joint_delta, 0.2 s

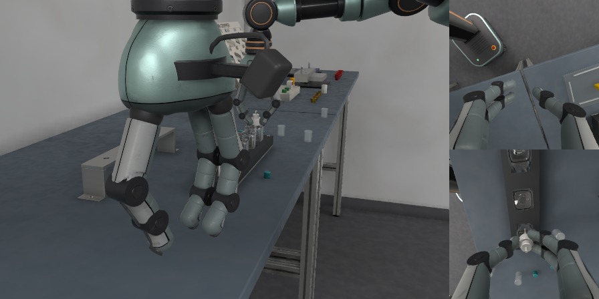R joints -14 37 100 35 -84 22, 352 -416 926, 0 0 -100, 96 -28 0, 12, tips 0 -14 144, 12 13 146, -12 16 146. L joints 2 22 107 23 -108 -120, 421 333 1013, 0 0 -100, 60 80 0, 26, tips 0 22 146, 12 -21 146, -12 -21 147. Torso joints 925. Base. Camera 374 656 1164, 5 -96 -28, -100 -5 0

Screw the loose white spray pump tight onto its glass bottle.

R499499501499501789488t500514494i500489496m500486495 L500500500500500500501t500501500i500500500m500499500 B500500500
